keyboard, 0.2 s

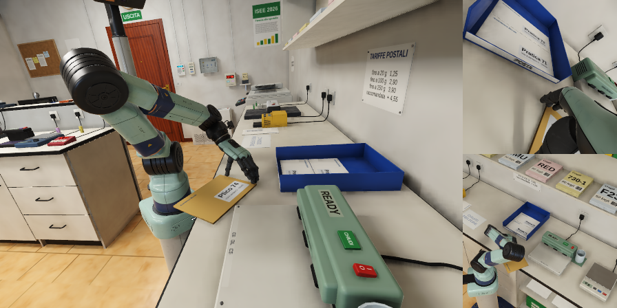R 0 355 689, -4 99 -10, 85 -2 -52, 96, tips 15 -12 123, 21 106 124, 4 107 125, -13 107 122, -28 104 102. Camera 372, -4 36 93, 100 10 0

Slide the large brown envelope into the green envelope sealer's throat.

> thumb 1 1 0
